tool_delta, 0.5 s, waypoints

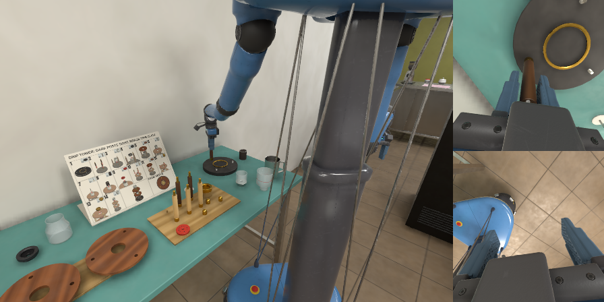R 726 488 1037, 0 100 0, 100 0 8, 94. L -86 551 1290, 0 100 0, 25 0 -97, 29. Base. Camera 662, 0 41 91, 100 -1 0

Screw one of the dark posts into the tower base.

R500500500 L500500500500499374500 B500500500
